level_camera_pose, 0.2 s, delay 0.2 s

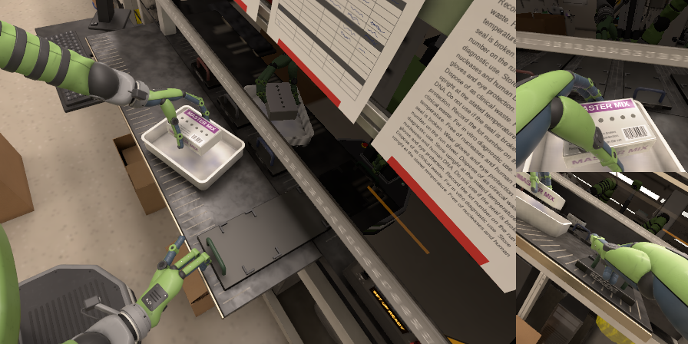R -89 722 192, 35 85 39, 57 -53 63, 0, tips 73 112 91, 22 80 122, 4 84 130. L -122 628 562, 51 82 -26, -55 8 -83, 90, tips 14 10 146, 23 -94 144, 6 -95 144. Camera 1725, 8 82 57, 100 -10 0
R478681298535585539557447563000t500500500i500500500m500500500 L470657390551582474445508417090t500500500i500500500m500500500

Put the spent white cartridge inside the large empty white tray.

L469662391551582474445508417072t503474505i499523498m499513499
